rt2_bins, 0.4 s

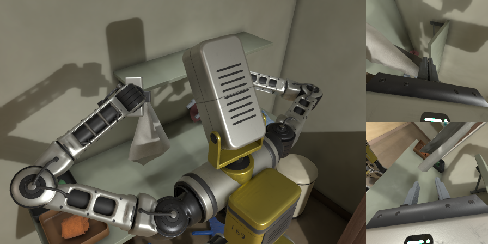R 374 -158 275, 13 87 -47, 62 30 73, 40. L 407 52 412, 68 -53 -50, 39 -31 87, 2. Base. Camera -303 468 917, 61 -52 -60, -65 -76 0

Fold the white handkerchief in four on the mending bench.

0 127 129 109 143 171 117 156 128 128 128 128 128 128 255 128 128 128
